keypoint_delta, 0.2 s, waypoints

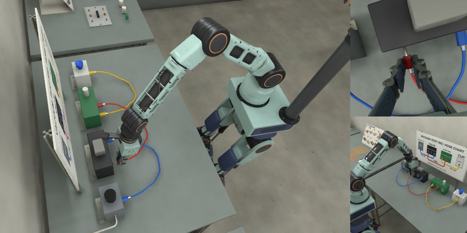R -94 993 444, -19 98 -7, -34 0 94, 16. Camera 1061, 11 82 56, 99 -13 0

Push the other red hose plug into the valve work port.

R494500499494500514505500484
